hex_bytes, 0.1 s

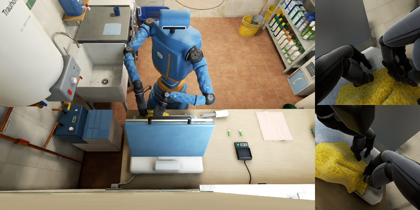R -88 1102 503, 11 97 -23, 15 -24 -96, 0, tips 18 42 122, 24 53 123, 6 58 125, -13 51 121. L -35 1098 434, -35 88 -31, 17 39 91, 5, tips 17 -31 123, 25 -60 125, 6 -44 75, -13 -40 67. Camera 2075, 0 89 46, 100 0 0

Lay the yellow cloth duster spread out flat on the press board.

800800800800800800EDB7F979881380785580E8008408067F984A8007F280D82B800800800FCA8017EF7FA7F882B7F38008087F3800800800
